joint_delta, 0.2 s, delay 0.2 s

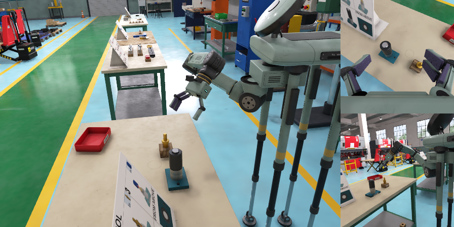R joints 36 111 -54 128 -91 82 64, 589 282 246, 55 43 -71, 62 -79 0, 120. Torso joints 617. Base. Camera 624 1212 702, 1 -90 -44, -100 1 -4

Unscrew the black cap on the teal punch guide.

R482493499501489504505500 B500500500
